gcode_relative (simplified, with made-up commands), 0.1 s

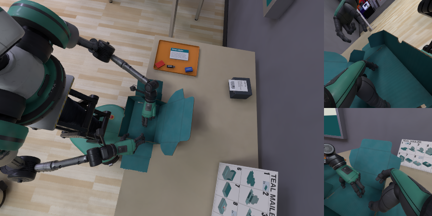R 420 -88 914, 13 58 -80, 98 6 20, 62, tips 15 8 125, 24 86 125, 7 85 125, -10 40 66, -22 38 60. L 449 60 795, 1 -3 -100, 1 100 -3, 96, tips 15 12 122, 24 -106 124, 6 -106 125, -10 -40 66, -21 -39 60. Base. Camera 538 -208 1756, -1 33 -94, 98 17 5

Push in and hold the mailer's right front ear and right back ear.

T1 G91 G1 X2.7 Y-0.4 Z-1.6 A5.5 B0.9 C0.5 S62.4
T2 G91 G1 X0.0 Y0.0 Z0.0 A0.0 B0.0 C0.0 S87.4
